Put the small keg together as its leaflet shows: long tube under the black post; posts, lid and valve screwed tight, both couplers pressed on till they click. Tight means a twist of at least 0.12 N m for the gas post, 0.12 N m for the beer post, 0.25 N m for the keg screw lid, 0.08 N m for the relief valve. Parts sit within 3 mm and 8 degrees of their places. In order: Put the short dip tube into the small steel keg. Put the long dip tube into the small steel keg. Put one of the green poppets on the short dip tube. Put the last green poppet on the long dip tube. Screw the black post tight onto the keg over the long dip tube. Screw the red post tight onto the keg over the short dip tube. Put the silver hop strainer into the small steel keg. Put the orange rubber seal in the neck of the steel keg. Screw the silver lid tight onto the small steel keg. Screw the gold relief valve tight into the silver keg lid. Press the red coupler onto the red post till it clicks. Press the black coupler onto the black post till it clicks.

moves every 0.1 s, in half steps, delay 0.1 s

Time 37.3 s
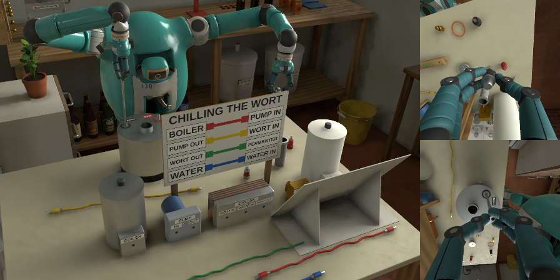C533 R423673618495600507452491587000t500492645i512505646m488510646e354635618 L576714671494600492599507515011t500515645i512485647m488488646e567656750

hold
hold
R497516497
R495534494
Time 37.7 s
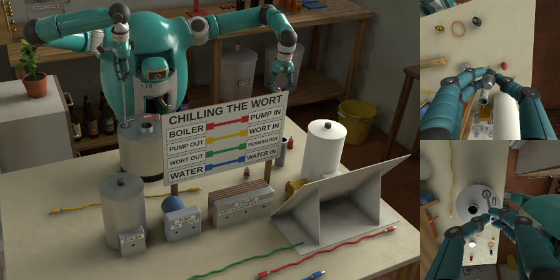C533 R424674618495600507452491587000t500492645i512505646m488510646e354635618 L576714671494600492599507515011t500515645i512485647m488488646e567656750

R493550496e486514500
R497562500
R500574500
R501582499
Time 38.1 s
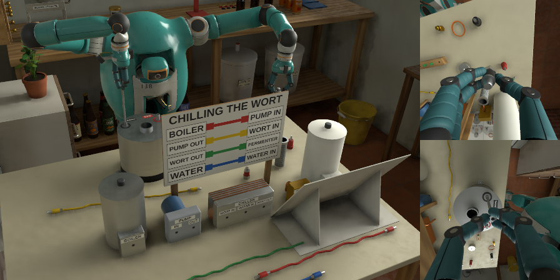C533 R423684618495600507452492587000t500492645i512505646m488510646e352639617 L576714671494600492599507515011t500515645i512485647m488488646e567656750

R499584499
R497584500
R497582500
R500580500
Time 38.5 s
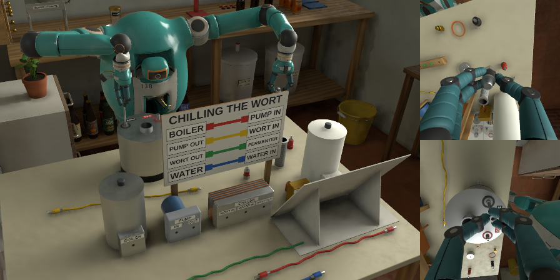C533 R422702617495600507452491587000t500492645i512505646m488510646e351646615 L576714671494600492599507515011t500515645i512485647m488488646e567656750

R500572500e499526493
R499562499
R499538501
R499516501t500507497i500497498m500492497
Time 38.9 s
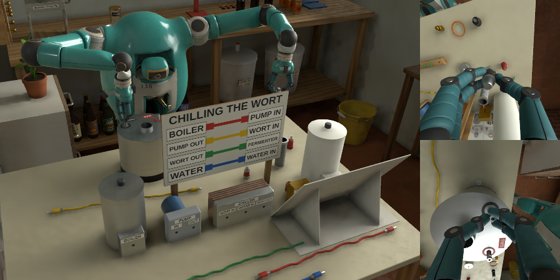C533 R422718617495600507452491587000t500492645i512505646m488510646e351652613 L576714671494600492599507515011t500515645i512485647m488488646e567656750

R500502500t500502499i500499499m500497499
Rt500499500i500501500m500501500
Rt500498500i500502500m500502500
Rt500497500i500504501m500503500
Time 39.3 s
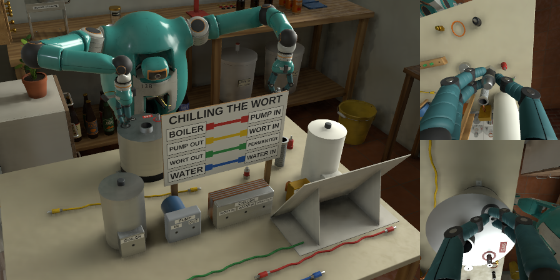C533 R422720617495600507452492587000t500491645i512505646m488511646e351653613 L576714671494600492599507515011t500515645i512485647m488488646e567656750

Rt500496500i500506501m500504500
Rt500490500i500515501m500510500
Ri500516501m500510500
Ri500511500m500506500
